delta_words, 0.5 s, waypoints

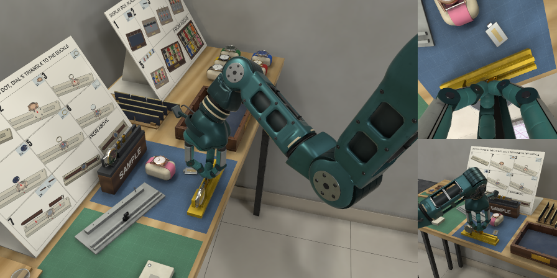R -2 607 643, 0 100 0, 96 0 29, 0, tips 0 -6 153, 7 4 153, -5 3 153. Base. Camera 665, 0 63 78, 100 0 0

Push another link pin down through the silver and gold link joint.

R up 2 open 13t500491500i506503500m493504499 B500500500
